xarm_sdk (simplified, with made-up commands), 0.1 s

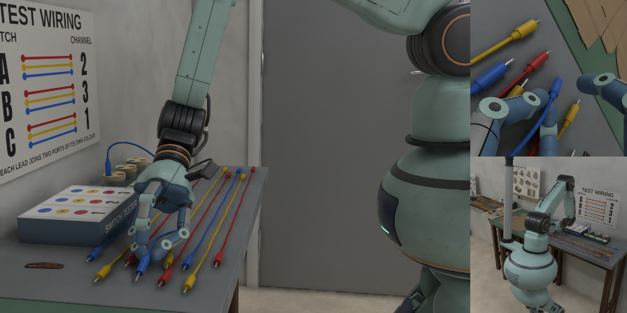R 431 264 27, 0 79 -61, 87 30 39, 21, tips 0 -9 147, 34 19 146, -7 4 146. Base. Camera 224 885 308, 13 -97 -22, -99 -14 0
arm.set_servo_cartesian([430.9, 263.8, 27.0, 147.2, -43.7, 132.9])
arm.set_gripper_position(128)
arm.move_thumb(0.0, -8.5, 146.5)
arm.move_index(34.3, 19.5, 146.4)
arm.move_middle(-7.0, 4.1, 146.3)
base.move(0.0, 0.0, 0.0)

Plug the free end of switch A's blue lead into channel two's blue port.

arm.set_servo_cartesian([432.2, 262.6, 27.9, 142.0, -47.3, 136.4])
arm.set_gripper_position(124)
arm.move_thumb(0.0, -8.9, 145.4)
arm.move_index(34.3, 19.4, 146.4)
arm.move_middle(-6.5, 3.2, 145.9)
base.move(0.1, 0.0, 0.0)
